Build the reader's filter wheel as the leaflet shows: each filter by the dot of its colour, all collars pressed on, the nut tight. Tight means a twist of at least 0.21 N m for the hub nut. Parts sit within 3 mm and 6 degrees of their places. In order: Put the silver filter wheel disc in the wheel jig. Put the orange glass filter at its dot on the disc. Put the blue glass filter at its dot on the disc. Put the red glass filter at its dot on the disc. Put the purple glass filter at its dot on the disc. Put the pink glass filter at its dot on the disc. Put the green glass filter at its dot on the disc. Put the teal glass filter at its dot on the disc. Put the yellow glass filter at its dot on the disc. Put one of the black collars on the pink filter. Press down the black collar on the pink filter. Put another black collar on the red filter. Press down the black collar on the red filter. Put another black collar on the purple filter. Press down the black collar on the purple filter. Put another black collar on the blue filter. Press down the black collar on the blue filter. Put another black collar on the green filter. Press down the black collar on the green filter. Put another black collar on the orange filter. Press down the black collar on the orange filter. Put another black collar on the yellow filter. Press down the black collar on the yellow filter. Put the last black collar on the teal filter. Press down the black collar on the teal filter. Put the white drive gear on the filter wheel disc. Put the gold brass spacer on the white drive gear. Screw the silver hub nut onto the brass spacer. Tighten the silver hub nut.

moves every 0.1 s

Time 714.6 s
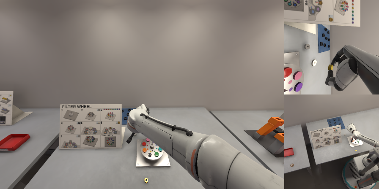C527 R511620375559571538447498585009t525544655i525586657m509563590r486560580l468560573e547540243

R510500451499517498500
R508500451498517499500
R506502450497517499500
R504506451497517499500
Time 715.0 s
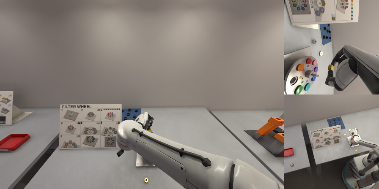C527 R515621352566572523469498595009t525544655i525586657m509563590r486560580l468560573e557542238

R501513452498516499500
R499521457498515498500
R498528464497513498500
R498530476497509499500
